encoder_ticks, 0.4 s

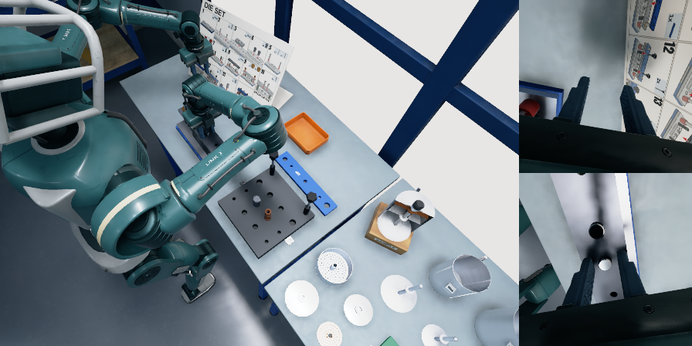R joints 101 8 -109 103 -82 70 8, 366 35 968, 0 1 -100, 99 -11 0, 29. L joints 98 45 -109 86 96 -77 -57, 521 264 969, 0 0 -100, 99 -11 0, 40. Torso joints 443. Base. Camera 74 -529 1808, 33 34 -88, 73 -68 1
3201,2134,808,3216,1109,2848,2141,29,3162,2559,803,3028,3146,1177,1400,40,443,0,0,2048

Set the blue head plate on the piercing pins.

3223,2148,827,3222,1134,2868,2152,69,3162,2558,803,3028,3145,1177,1400,40,443,0,0,2048
